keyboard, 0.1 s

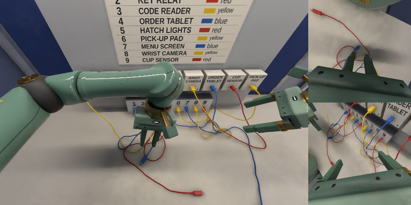R 307 289 237, -55 77 32, 51 0 86, 108. L -19 351 178, -21 95 -23, -98 -22 -3, 27. Base. Head -3 44. Camera 500, 0 70 72, 100 0 0

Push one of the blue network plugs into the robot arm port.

L> d1 f5 s2 e4 j1
